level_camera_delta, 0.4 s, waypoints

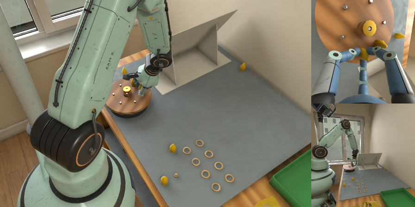R -66 747 722, -31 91 27, 20 -21 96, 18, tips 0 -16 146, 14 9 146, -15 9 146. Base. Camera 844, -1 76 65, 100 1 0

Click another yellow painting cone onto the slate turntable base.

R499504500500500500485t500521488i468484477m532483476 B500500500
